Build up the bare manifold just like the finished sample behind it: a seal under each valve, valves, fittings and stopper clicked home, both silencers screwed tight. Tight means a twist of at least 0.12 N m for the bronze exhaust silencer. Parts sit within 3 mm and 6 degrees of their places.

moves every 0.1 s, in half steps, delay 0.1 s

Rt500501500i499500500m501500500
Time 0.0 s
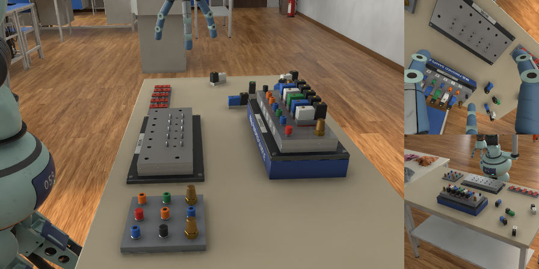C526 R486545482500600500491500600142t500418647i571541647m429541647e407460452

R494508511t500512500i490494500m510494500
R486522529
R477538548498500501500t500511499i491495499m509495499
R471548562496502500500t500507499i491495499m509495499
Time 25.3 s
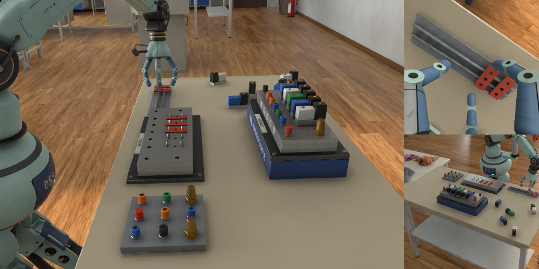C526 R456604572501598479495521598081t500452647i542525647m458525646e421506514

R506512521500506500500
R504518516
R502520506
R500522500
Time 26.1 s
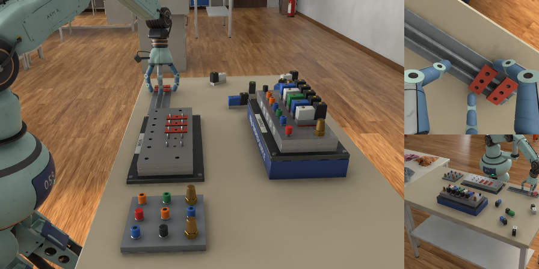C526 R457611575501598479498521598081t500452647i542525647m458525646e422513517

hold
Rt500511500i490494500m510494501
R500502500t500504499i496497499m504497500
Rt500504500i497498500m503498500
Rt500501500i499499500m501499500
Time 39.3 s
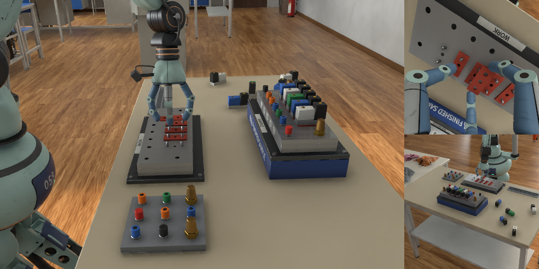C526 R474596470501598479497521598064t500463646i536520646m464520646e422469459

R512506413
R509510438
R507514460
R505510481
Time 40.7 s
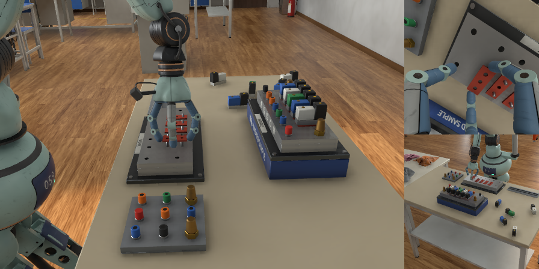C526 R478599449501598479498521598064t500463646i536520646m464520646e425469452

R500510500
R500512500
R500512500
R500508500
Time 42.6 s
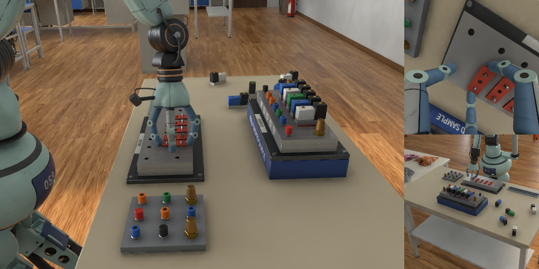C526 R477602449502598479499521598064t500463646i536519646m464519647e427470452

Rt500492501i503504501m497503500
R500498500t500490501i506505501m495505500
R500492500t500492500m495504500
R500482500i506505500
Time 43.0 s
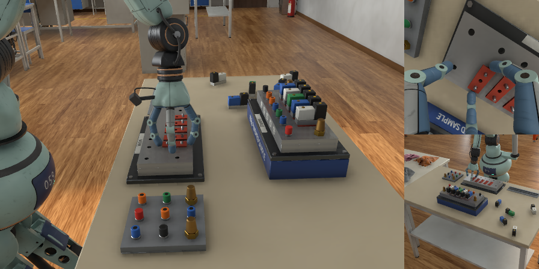C526 R477601449502598479499521598075t500454647i539522647m460523647e426470452

R502468499i502502500
R500460500
R500472500i500499500
hold
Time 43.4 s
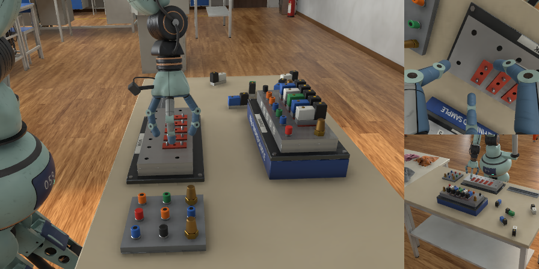C526 R477594448502598479499521598082t500452646i543525647m458524647e422467451

hold
Ri499500500
R501498497t500506500i495497500m505497500
R504488483t500512500i490494500m510494500
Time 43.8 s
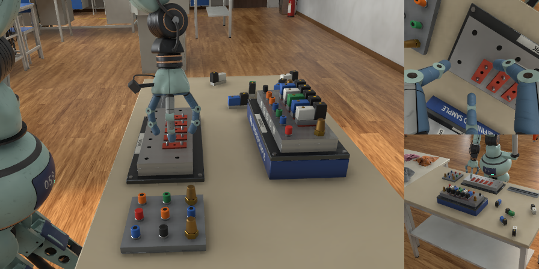C526 R478594448502598479499521598081t500452646i542524647m458524647e421467451

R509480464t500512500i490494500m510494500
R514482438502506499500t500512500i489494500m510494500
R519490419506514498500t500512500i489494500m511494500
R523496408510522498500t500512500i489494500m511494500
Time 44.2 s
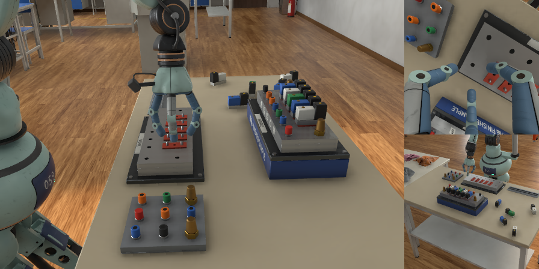C526 R480591438502598480502520598054t500466647i531518647m469518647e420466448

R523500408512528497500t500511500i489494500m511494500
R523500408511530495500t500504499i494497498m505497498
R521498409512532497500t500512495i484491492m515491493
R520500412512532497500t500503499i495497498m505497498
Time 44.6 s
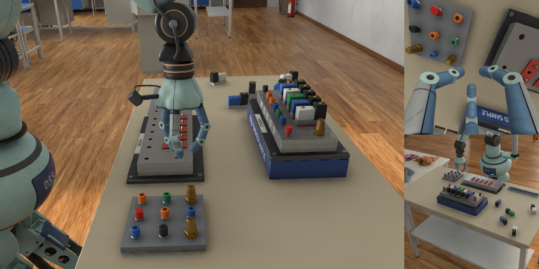C526 R485590418500599490523510597029t500478646i520511646m480512646e423468440

R522502411510530498500t500511496i486492494m513492494
R522506411511526500500t500496503i505503504m495503504
R520510416509522501500t500503499i496498499m504498499
R515518437504514498500t500493503i509505504m492505504
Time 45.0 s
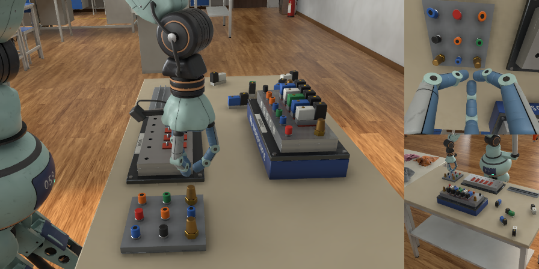C526 R490591399500600499544501590013t500484644i512507644m488507644e428472429

R508522462
R504514483
hold
hold
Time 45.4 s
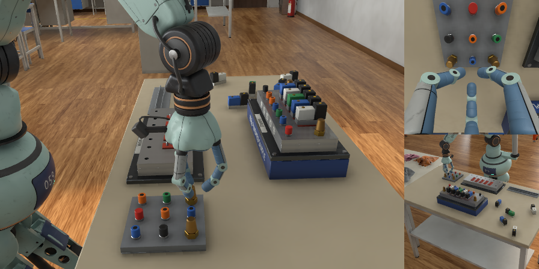C526 R491595392500600500547500588025t500479646i518510646m482510646e432477424

R500500500500500500500m500500501
hold
R500504500
R496516502
R494532502
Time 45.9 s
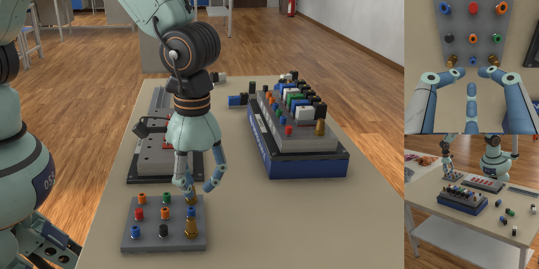C526 R491595392500600500547500588026t500479646i518511646m482511647e432477424

R493546503
R493554503
R494548502
R498534501
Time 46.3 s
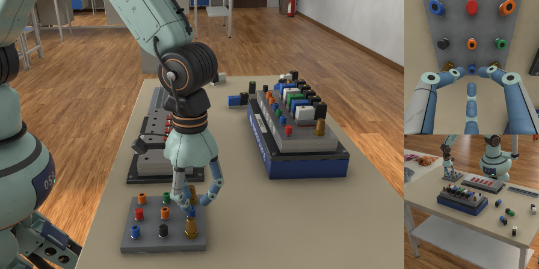C526 R490604392500600500547500588026t500479646i518511646m482511647e436480422

R500518500
R500506500
hold
hold
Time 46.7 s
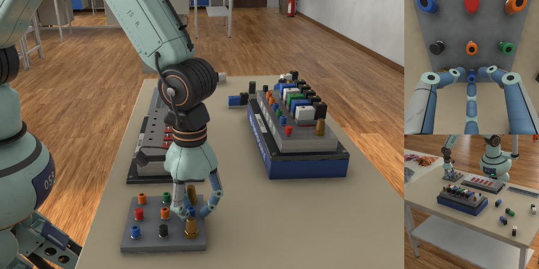C526 R490609392500600500547500588026t500479646i518511646m482511647e438483421

Rt500505500i497498500m505497499
hold
Ri496498500m505497500
Rt500505500i496498500m504498500
Rm504498500
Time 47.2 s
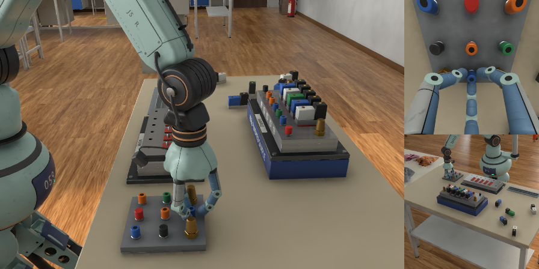C526 R490609392500600500547500588018t500483646i516509646m486508646e438483421

Rt500505500i496498500m504498500
R500496500t500501500i500499500m500499500
R500480500t500505497i493496496m506496496
R499462503t500510494i487492492m513492491
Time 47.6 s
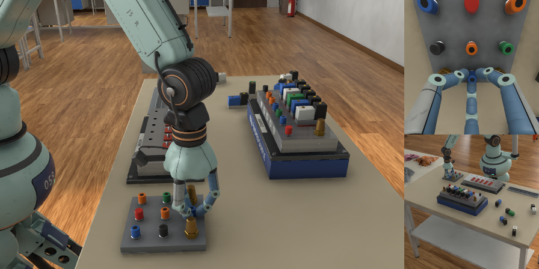C526 R490609392500600500547500588013t500486647i514508647m488507647e438482421

R495440515t500514492i483490489m517490488
R489428532m516491490
R479436558
R469454584
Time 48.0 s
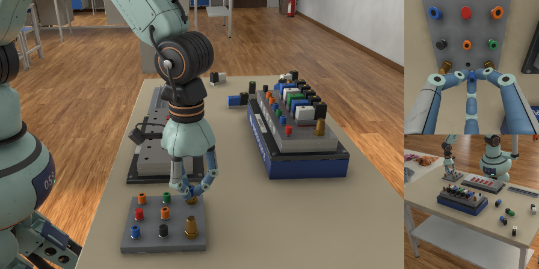C526 R489597396501600500547500588010t500487646i512507646m490506645e431475425

R468476595
R466490601
R466498602
R465500605
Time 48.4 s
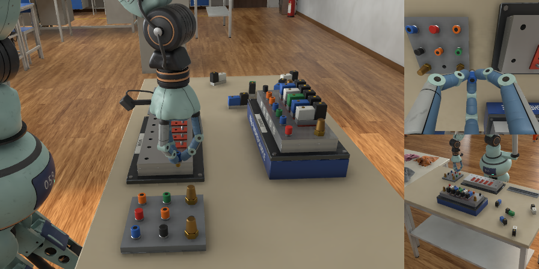C526 R482590416501600499547500588010t500487646i512507646m490506645e422467436

R465500605
R463500604
R464500603
R464500603
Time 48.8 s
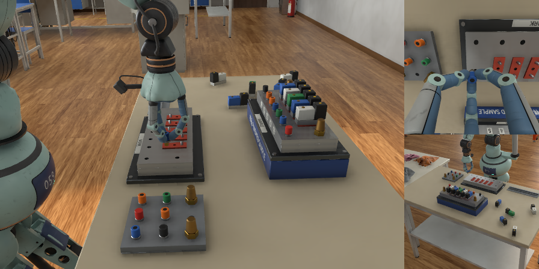C526 R474590439501600499547501588010t500487646i512507646m490506645e415463444

R464502603
R464506603
R469514593
R472522580
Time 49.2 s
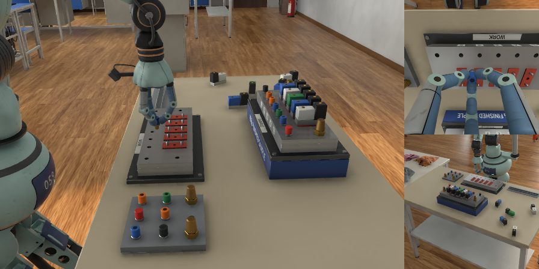C526 R466591462501600499547501588010t500487646i512507646m490506645e410462450

R483530554
R492534527
R497524510
hold
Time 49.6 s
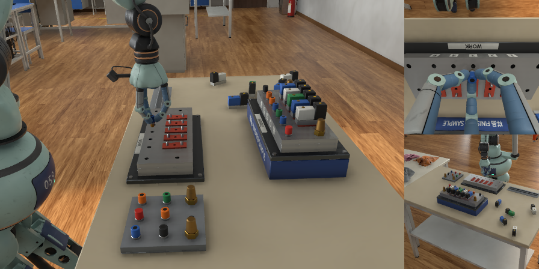C526 R461597474500600499547500588010t500487646i512507646m490506645e414464454

hold
hold
R500504500
R500508500
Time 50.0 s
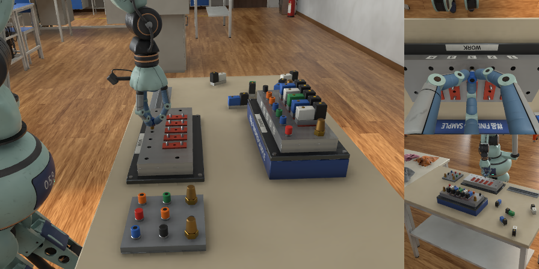C526 R461598474500600500547500588010t500487646i512507646m490506645e415464454

R498510501
R498512501
R500514500
R502514499
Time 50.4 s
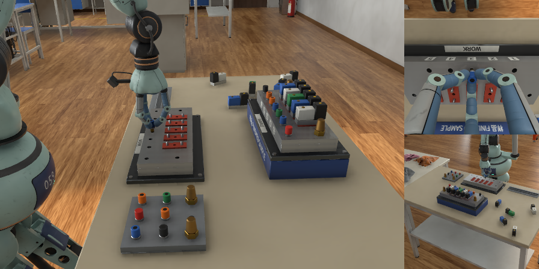C526 R461600474500600500547500588010t500487646i512507646m490506645e417465455

R500514500
R500514500
hold
hold
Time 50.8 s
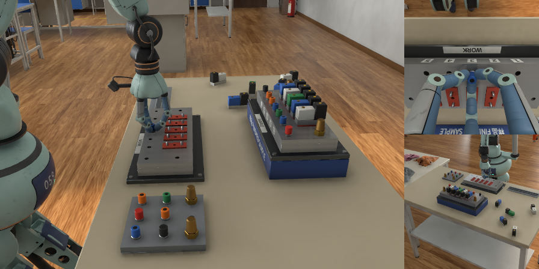C526 R461602474500600500547500588010t500488646i512507645m490506645e419466456

R500500500
R500496500
R500496500
hold
hold
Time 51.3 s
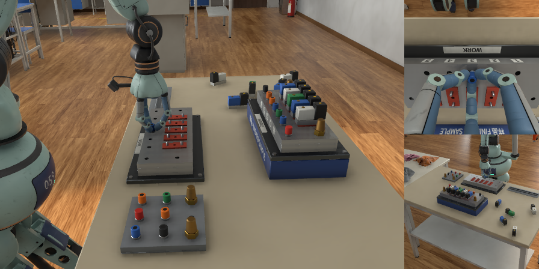C526 R461602474500600500547500588010t500487646i512507645m490506646e418466456

Rt500507497i492495496m508495496
Rt500500499i499500500m501500500
R500492500t500498500i502501500m498501500
R499486498t500496500i503502500m497502500
R502474488t500494500i505503499m494503499
R506464472i505503500m494503500
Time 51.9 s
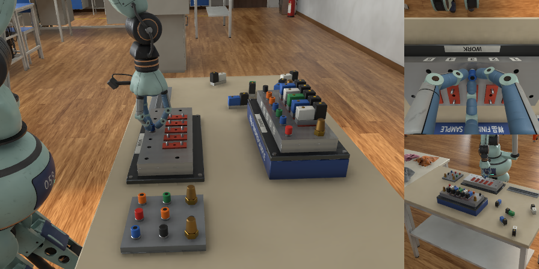C526 R461600474500600500547500588016t500484646i515509646m487508646e417465455

R511470443
R516480418i501500501
R519490404t500499501
R520496401
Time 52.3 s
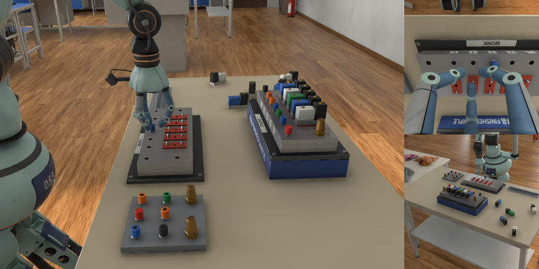C526 R464594460500600501547499588026t500480646i519511646m482510646e412462450

R519500399i499500500
R518500397
R520500397
R521500398
